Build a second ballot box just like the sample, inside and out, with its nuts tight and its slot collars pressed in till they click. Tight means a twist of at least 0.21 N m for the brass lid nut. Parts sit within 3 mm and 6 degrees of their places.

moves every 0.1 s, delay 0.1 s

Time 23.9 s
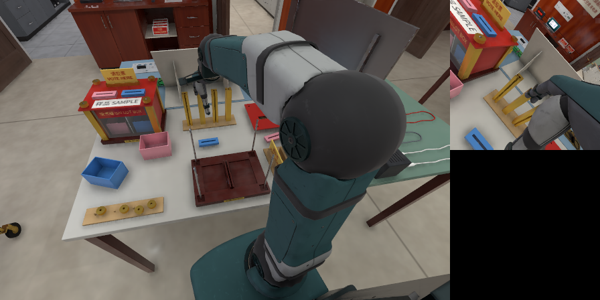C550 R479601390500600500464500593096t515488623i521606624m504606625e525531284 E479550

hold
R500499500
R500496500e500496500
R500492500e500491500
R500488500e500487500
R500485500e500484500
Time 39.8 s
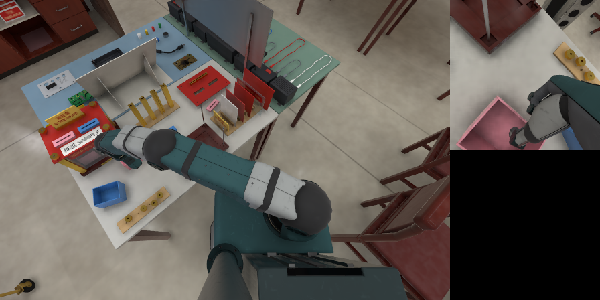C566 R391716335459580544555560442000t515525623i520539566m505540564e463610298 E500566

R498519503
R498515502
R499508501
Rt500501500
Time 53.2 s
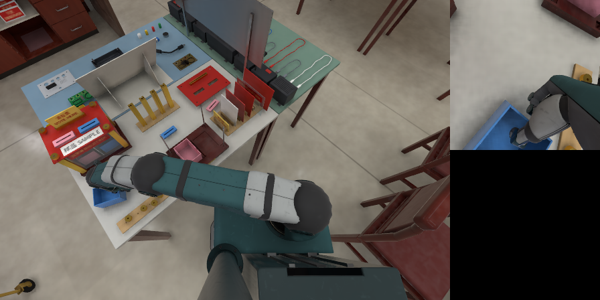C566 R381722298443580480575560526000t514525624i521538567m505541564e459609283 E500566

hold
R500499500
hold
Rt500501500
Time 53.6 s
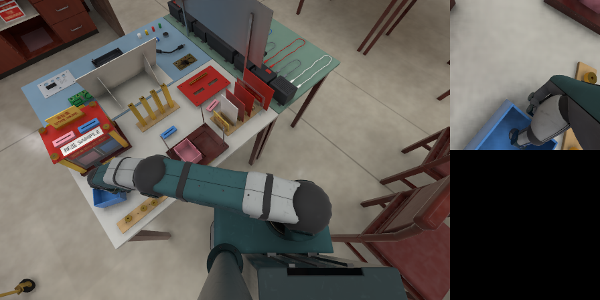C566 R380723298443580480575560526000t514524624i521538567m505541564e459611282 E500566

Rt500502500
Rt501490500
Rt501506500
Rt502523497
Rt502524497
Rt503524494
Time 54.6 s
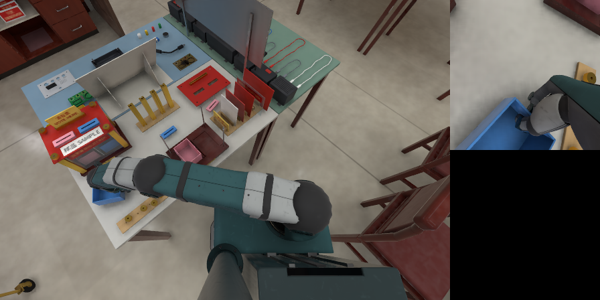C566 R380723298443580480575561526000t518547621i521539567m505541564e459610283 E500566

Rt499521490m500496498
Rt499516493m500496499
hold
R501502500
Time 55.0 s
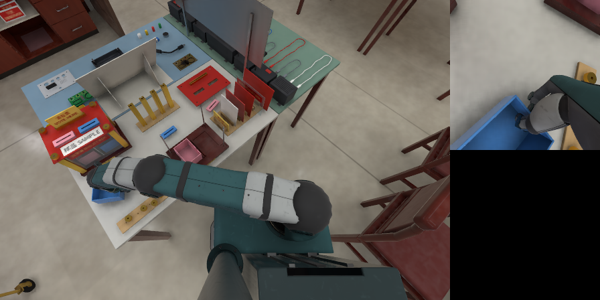C566 R380723298443579480575561526000t518547621i520540567m505539564e459610283 E500566

R501498500
R501490500
R500477500
R499462500
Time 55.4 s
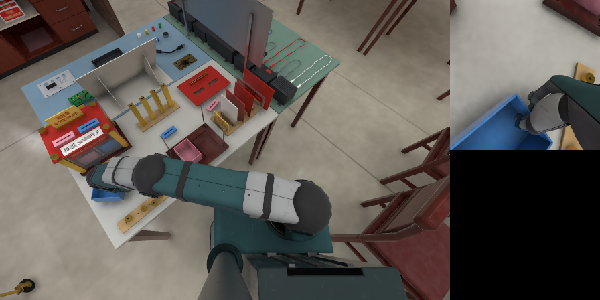C566 R380721297443580480575560526000t518547621i520540567m505538563e459608282 E500566

R500453500
R501449500
R500447500
R500447500
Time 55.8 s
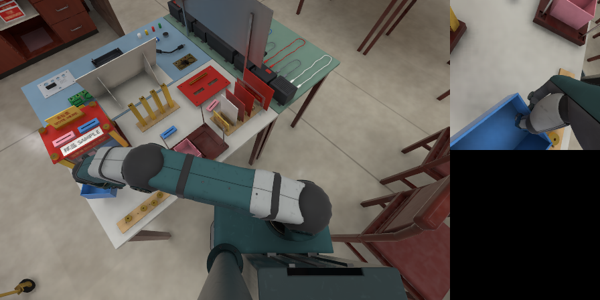C566 R380700298442579480575561526000t518548621i520540567m505538563e462588282 E500566

R500447500
R501446502
R506449508500501499500
R514455517500504499500
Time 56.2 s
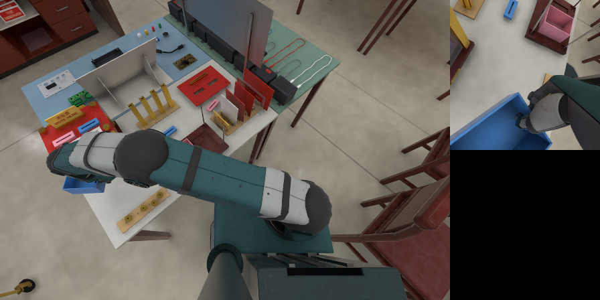C566 R381677298443580481575561526000t518548621i520540567m505538563e468573282 E500566

R523466526500507499500
R530477533500509499500
R534488536499510498500
R537496536499511498500
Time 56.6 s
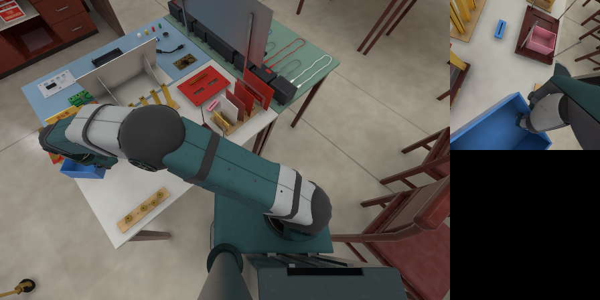C566 R391664311442580487578560517000t518549620i520540567m505538563e476562287 E500566

R539499534499511498500
R541499533499511499500
R542500531499511499500
R543500529499511498500
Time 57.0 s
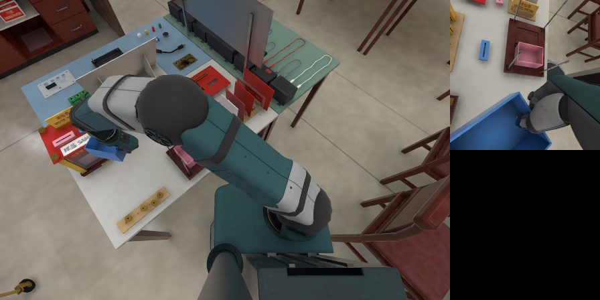C566 R406663324442581495581558505000t518549620i520540567m505538563e482556292 E500566

R544500527499512498500
R545499525499512499500
R547499523499512499500
R548499521499512498500
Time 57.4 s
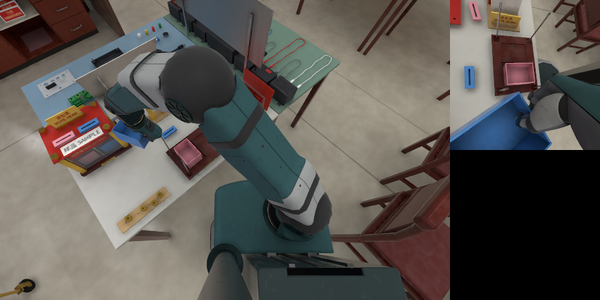C566 R429663338444583505582556488000t518549620i520540567m505538563e494549298 E500566

R548500518499512498500
R548500516499512498500
R549499513499513498500
R550499510499513498500
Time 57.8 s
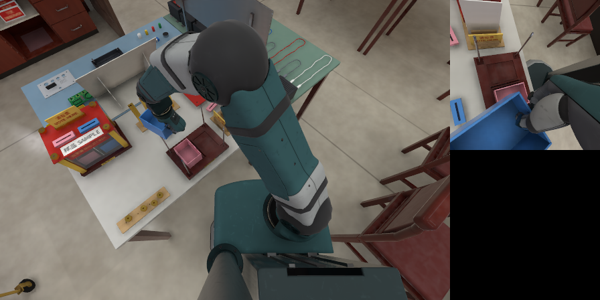C566 R447663346447584513580554475000t518549620i520540567m505538563e502545300 E500566

R550501508499513499500
R551504505499513499500
R546514503499512498500
R537528500499511498500
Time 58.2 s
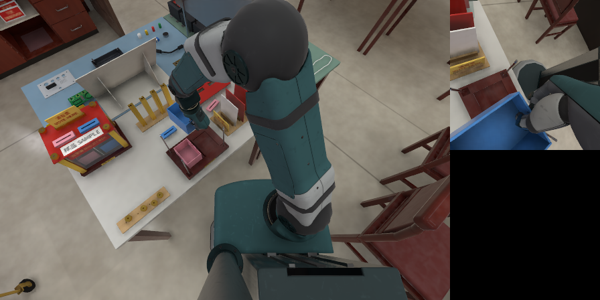C566 R473665351453585523573552457000t518549620i520540567m505538563e513540302 E500566

R525540499499508499500
R512548499
R503551499500501500500
R500551499
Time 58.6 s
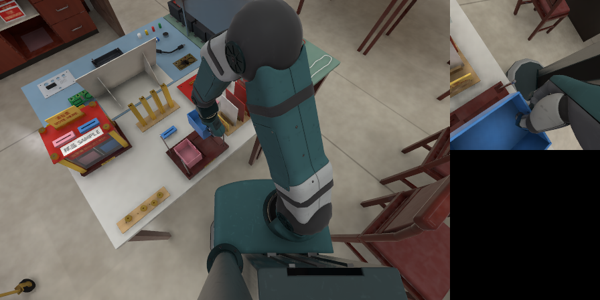C566 R482683351456586526570551449000t518549620i520540567m505538563e508549313 E500566

R500550499
R500547499
R500537500
R500525499
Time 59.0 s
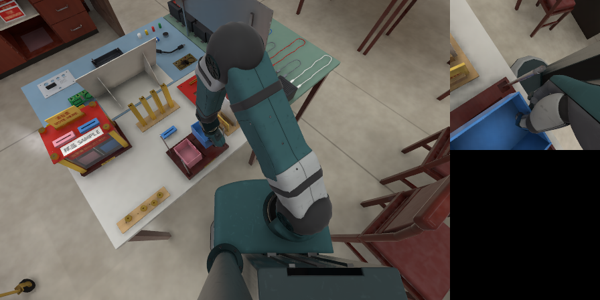C566 R482705351456586526570550449000t518549620i520540567m505538563e501564323 E500566

R500514499
hold
R500500500
hold
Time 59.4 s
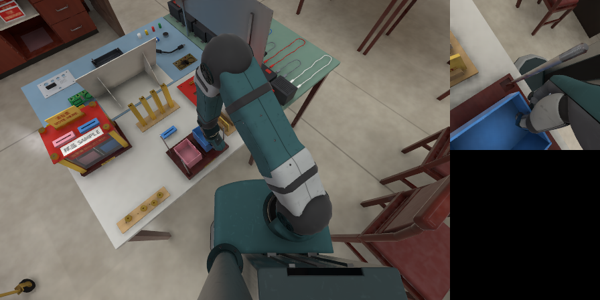C566 R482710351456586526570551449000t518549620i520540567m505538563e500567325 E500566

hold
R499506500501498501500
R498512501502496502500
R498513501502496502500
